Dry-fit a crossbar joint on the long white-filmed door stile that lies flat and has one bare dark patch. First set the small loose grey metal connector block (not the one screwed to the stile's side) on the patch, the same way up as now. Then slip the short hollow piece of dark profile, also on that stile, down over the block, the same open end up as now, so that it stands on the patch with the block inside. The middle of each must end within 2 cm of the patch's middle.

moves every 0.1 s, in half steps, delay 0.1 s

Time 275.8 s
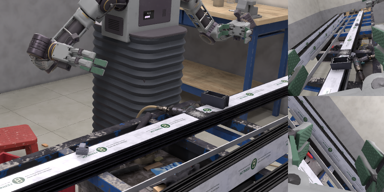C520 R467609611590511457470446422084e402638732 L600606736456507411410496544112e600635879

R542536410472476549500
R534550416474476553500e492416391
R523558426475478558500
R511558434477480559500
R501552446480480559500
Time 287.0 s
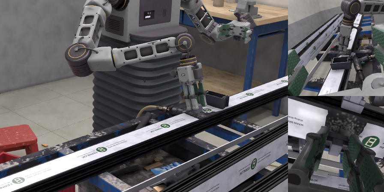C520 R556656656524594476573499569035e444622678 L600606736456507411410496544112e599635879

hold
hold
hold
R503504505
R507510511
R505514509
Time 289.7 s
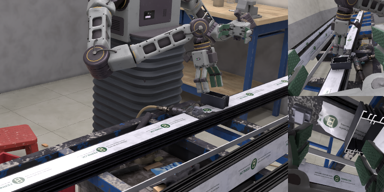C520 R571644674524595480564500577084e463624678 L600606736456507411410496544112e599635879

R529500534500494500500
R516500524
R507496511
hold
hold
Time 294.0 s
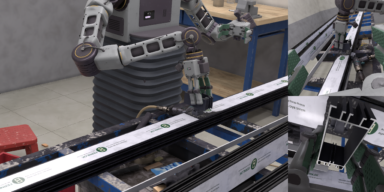C520 R560650654521595477573500569045e451621676 L600606736456507411410496544112e599635879

R499524502
R499522502
R499520502
R499516502
R499510502
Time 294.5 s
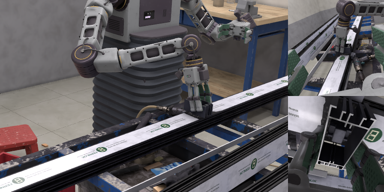C520 R560657654521595477573500569045e450623677 L600606736456507411410496544112e599635879

R499502502
hold
hold
R499498502500500500519
hold
hold
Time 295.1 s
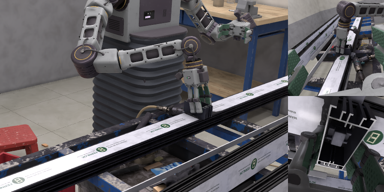C520 R560658654521595477573500569045e450623678 L600606736456507411410496544112e599635879

hold
hold
hold
R496484502500500500528
R493462505
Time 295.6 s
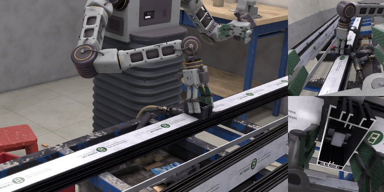C520 R560658654521595477573500569064e450623678 L600606736456507411410496544112e599635879

R489436509498500499500
R483416517
R473408529498500499500
R461412540497500497500
R455424548497500497500e471476491
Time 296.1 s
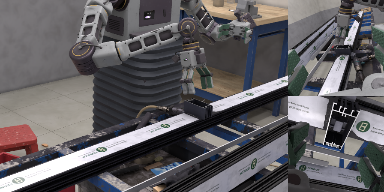C520 R556639658523594476573500569092e449620675 L600606736456507411410496544112e599635879

R451438550497500497500
R457452545
R464466537498500499500e477484496 L499498502
R477476525e482482493
R488486511e492488494
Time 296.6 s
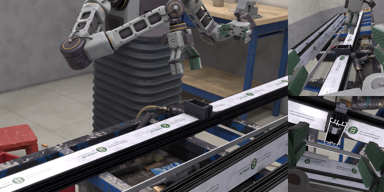C520 R545626669525593473573500569092e441614674 L600606736456507411410496544112e599635879

hold
hold
hold
R497498503
hold
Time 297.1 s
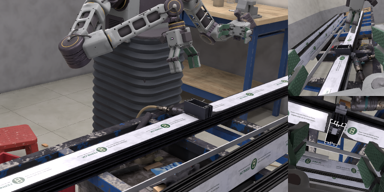C520 R545625670525593473573500569092e439613673 L600606736456507411410496544112e600635879

hold
hold
hold
hold
hold
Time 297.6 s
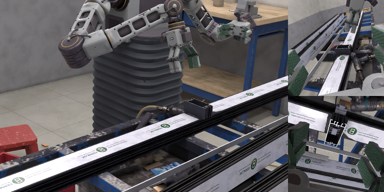C520 R545625670525593474573500569092e439613673 L600606736456507411410496544112e599635879

hold
hold
hold
hold
hold
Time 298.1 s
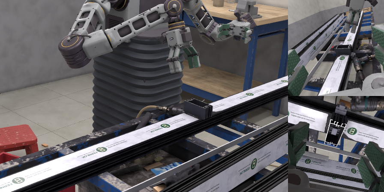C520 R545625670525593474573500569092e439613673 L600606736456507411410496544112e599635879

done
